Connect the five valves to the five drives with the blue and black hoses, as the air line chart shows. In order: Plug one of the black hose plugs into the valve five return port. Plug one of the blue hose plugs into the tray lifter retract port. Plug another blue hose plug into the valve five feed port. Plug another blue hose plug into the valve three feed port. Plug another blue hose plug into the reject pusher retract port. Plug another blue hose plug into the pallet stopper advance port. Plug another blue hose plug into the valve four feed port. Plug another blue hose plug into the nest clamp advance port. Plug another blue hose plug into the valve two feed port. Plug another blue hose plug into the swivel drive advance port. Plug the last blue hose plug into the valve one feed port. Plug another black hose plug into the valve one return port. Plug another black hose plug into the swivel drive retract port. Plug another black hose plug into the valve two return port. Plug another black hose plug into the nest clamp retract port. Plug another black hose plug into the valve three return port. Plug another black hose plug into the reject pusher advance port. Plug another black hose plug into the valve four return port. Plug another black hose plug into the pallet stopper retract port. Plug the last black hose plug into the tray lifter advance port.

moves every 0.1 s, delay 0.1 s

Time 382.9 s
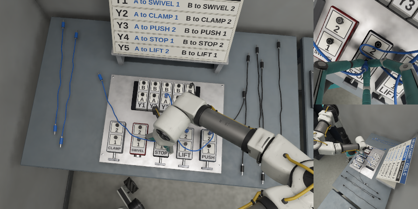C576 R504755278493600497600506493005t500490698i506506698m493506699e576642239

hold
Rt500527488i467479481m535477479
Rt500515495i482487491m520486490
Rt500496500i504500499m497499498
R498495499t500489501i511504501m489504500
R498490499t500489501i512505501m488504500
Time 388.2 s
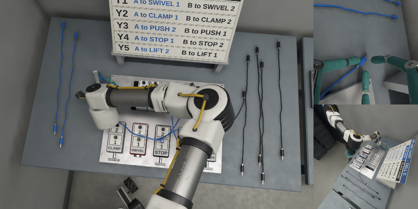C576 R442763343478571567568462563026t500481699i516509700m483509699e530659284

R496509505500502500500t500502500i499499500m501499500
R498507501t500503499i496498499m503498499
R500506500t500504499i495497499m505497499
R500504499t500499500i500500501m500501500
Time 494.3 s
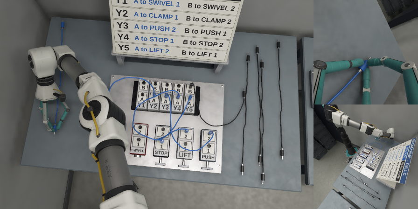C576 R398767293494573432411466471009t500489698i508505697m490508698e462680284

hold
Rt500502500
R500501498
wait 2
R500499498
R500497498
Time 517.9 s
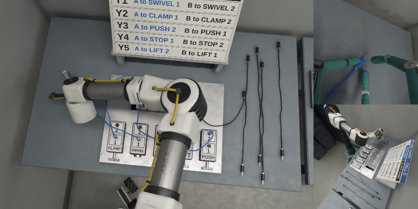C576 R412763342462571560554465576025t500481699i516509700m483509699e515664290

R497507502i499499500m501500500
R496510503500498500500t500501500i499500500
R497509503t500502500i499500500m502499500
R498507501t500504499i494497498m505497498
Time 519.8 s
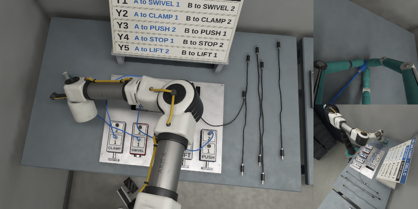C576 R411767344461571559553465577008t500488698i507504697m490507699e513666290

R502490499
R504483497499501499500m503495499
R507477496498501499500m502496499
R513469494496503498500i500500501
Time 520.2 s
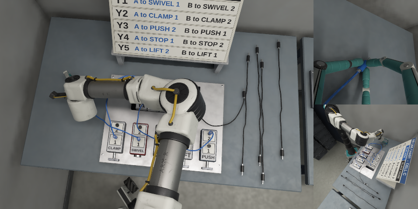C576 R412764344462571559553465577008t500488699i506504697m490506699e515664290

R517462493495503497500
R520457492495504496500e522476495
R522456490495503496500
R525457488495503496500
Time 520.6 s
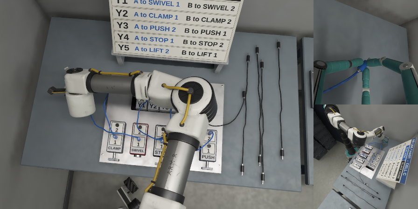C576 R418752342466576556555467577009t500488699i507504698m489506699e521658289

R527457488495503497500
R528457488495503497500
R528457488495502498500
R528459488495502498500
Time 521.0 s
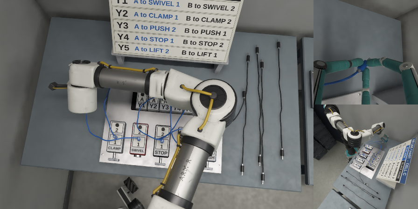C576 R428738338471580553556470577008t500488699i507504698m489506699e531652285

R527459489495502498500
R527461489496503497500
R528464488496503497500
R533472486496503497500
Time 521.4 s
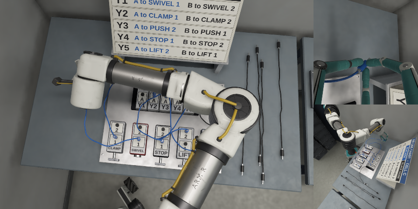C576 R438725334474583549558473577009t500488699i507504698m489506699e540648280

R538480485497503498500
R541487483497504499500
R543491482497504499500
R545493482497504499500
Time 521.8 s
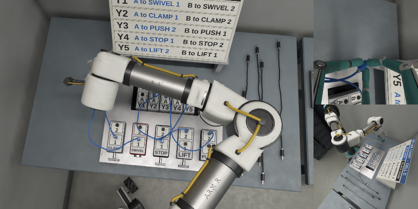C576 R451719329478586547560474575009t500488699i507504698m489506699e550648272

R546495482498504499500
R545500483499504499500
R541507484501504500500
R535518486504504501500
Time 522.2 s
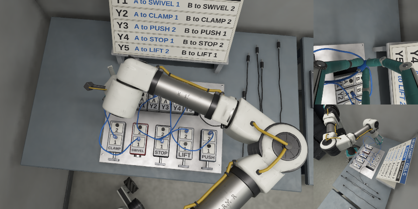C576 R467718324481587546564475573009t500488699i507504698m489506699e562649261

R531529487507504502500
R527536488509504503500
R524540489510504503500
R521544492512504504500
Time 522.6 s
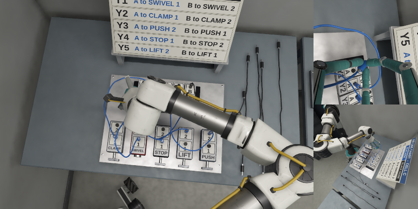C576 R477728321481582554568471568008t500488699i507504698m489506699e571649249

R519546495513504504500
R516544498513504504500
R512538500512503504500
R509530501510502503500m504497499
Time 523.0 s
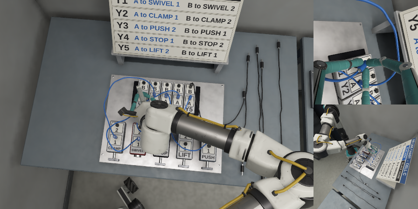C576 R484743321480572566573465559008t500488699i507504698m489506699e573649244

R506521501508502502500
R504512500
hold
hold
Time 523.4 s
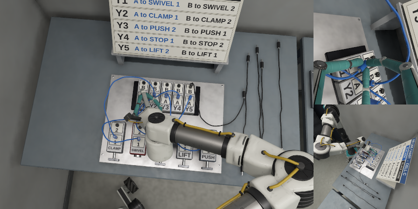C576 R486750322480566572575463555008t500488699i507504698m490506699e573653245

hold
hold
hold
R498501500e504517489
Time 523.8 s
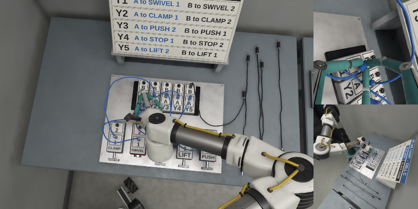C576 R486750322480566573575462555008t500488699i507504698m490506699e573654244

R496504501e504523488
R496505502e504525487
R497505500e502520489
R498505499
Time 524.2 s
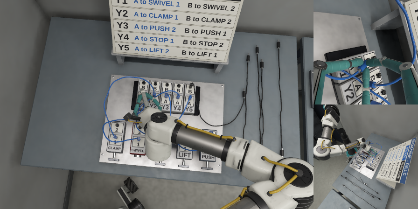C576 R486751323480566573575462555008t500488699i507504698m490506699e574660242

R498504499i499500500e502511493
R499504500t500501500i501501500m502498499e501511493
R499504501t500498501i505503501m498500500
R499504500t500496501i508504501m495501500e501508495
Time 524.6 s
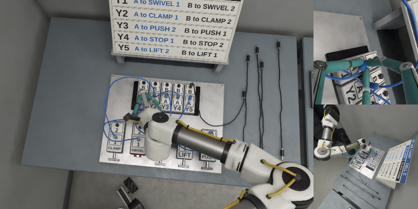C576 R485753323480566573575462555009t500487699i507504698m490507699e574665239

Rt500496501m495501501
Rt500497500i505502501
Ri502501501
Ri500501500
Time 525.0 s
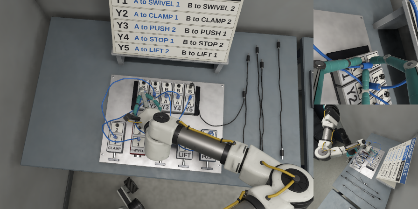C576 R485754323480566573575462555020t500484699i515508699m486508700e574667238

Ri499500500
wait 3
Rm499501500
R499499500t500498501
hold
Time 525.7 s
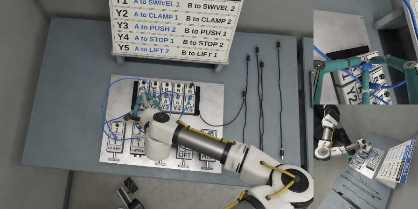C576 R485754323480566573575462555020t500484699i515509700m486508700e574667238

hold
hold
hold
R497500500498504500500m500499500
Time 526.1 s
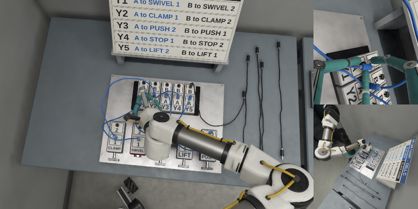C576 R485754323480566573575462555021t500483700i515509700m485509700e574667239

R496500500496509499500e489492526
R494500501494515499500e479482545
R494500501494519499500e469470559
R495499501495522499500
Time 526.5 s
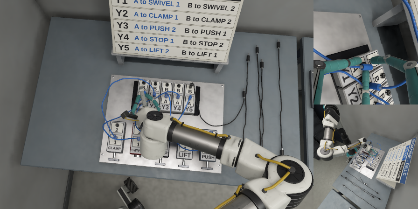C576 R485754323486569571579464550020t500484699i515509700m485509700e571664246

R496499501497523499500
R496499501499524499500t500496501
R495499500501524499500
R495500499503523499500
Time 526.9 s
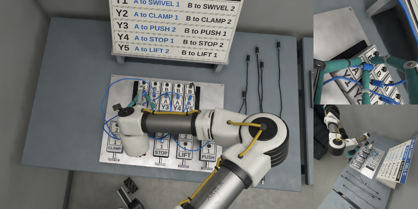C576 R485754324505572569589465530020t500484699i515509700m486508699e555650269

R495500499504522499500
R495500498504520499500
R496500498504517499500
hold
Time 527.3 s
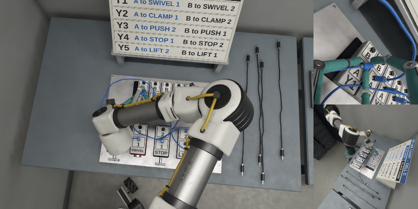C576 R484754324523569568593464505021t500483699i515509700m485508700e534644284

hold
hold
R500499498500501500500
hold
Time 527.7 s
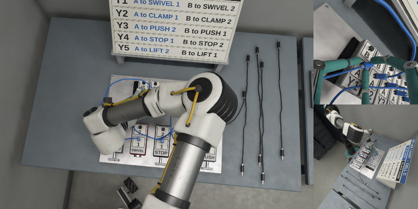C576 R484754323530567568593463495021t500483700i515509700m485508700e527644287

hold
hold
R499500500500504500500
R498500501500510499500
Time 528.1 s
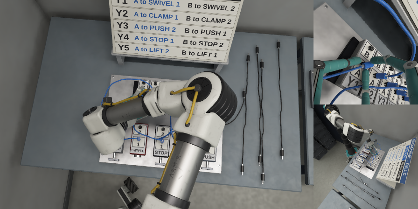C576 R484754323530567567593463495021t500483700i515509700m485508700e527644287

R497500503501516499500
R497500503501520499500t500498501
R497500503501522499500
R498500503501523499500
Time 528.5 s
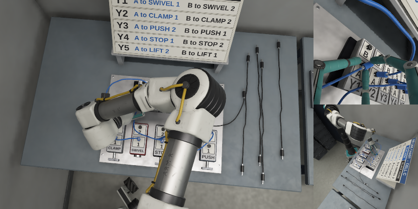C576 R484754324541567562591463481021t500483699i515509700m485508700e520645290

R499500503501524499500
R500500503501523499500t500501500i499499500m501500500
R500500502501521499500t500500501e494522501
R500500501500518500500t500499500
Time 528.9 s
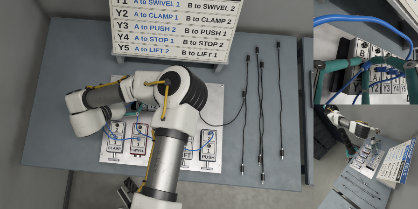C576 R485754324557566550582462457020t500484700i515509700m485508700e511647292

R501500500500512500500t500499500
hold
hold
hold
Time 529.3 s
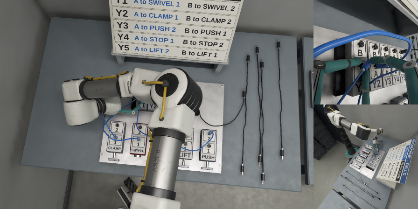C576 R485754324564566540574462444019t500485699i514508700m486508700e510652293

Rt500501501i497499500m502498500
R501499499t500503499i495497498m504497498
Rt500509497i488493495m512493495
Rt500514494i481489492m518489492
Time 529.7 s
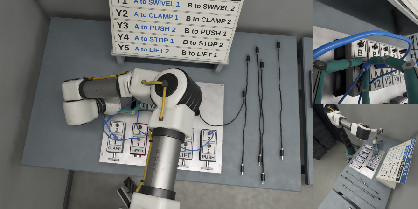C576 R485754324564566540574462444016t500486699i513507699m488507699e510652293

R501498499t500515494i480489492m519489492
Rt500515495m516488494
R500498498t500512496m513490494
R500497498i482491492
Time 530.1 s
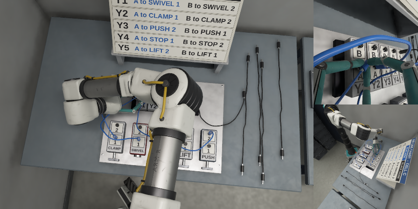C576 R485754325564565540573462444006t500490697i510504698m495505697e510652293

R500495498
R500492498
R499489498t500508497i487495495m510491495
Rt500505499i492498498m508492496
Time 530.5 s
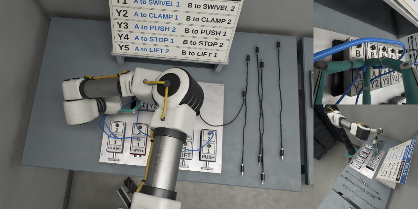C576 R485752324564566540574462444003t500491697i507502697m494506697e511652292

Ri492499498
R500497499t500506498
Rm508492496
hold
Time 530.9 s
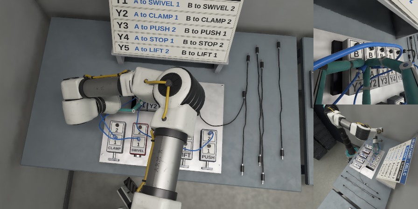C576 R485751324564566540574462444004t500490698i507503697m494505697e511651292

hold
hold
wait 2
R500498498m509491495
hold
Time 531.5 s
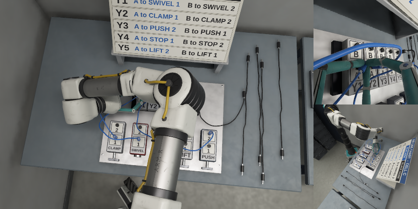C576 R485751324564566540574462444004t500490697i507503697m494505697e511651292

hold
R500496499498500502500
R500494499496499505500
R501491500494499509500
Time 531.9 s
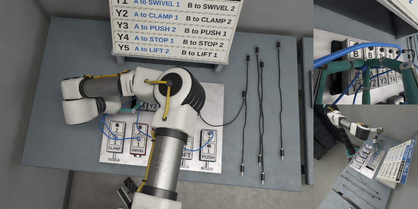C576 R485751324564566539574462444004t500490697i506503697m493505697e512651292

R502489500492499512500i494499498m509490495
R503487500490499514500
R502486500489498515500
R503487500489498515500
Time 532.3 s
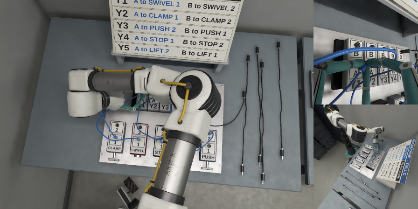C576 R485748324555577534579467448004t500490697i506503697m493505697e522648289

R503488500489498515500
R503490501489499515500
R503492501489499515500
R503493501489499515500t500508498i491495497m510494496
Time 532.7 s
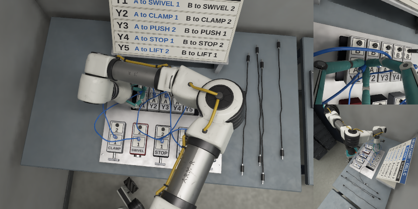C576 R485746324539589523585474454004t500490697i506503697m493505697e535647283

R503494501489498515500
R503495501489498515500
R503495502489498515500
R503495501489499515500t500509497i490495496m511492495
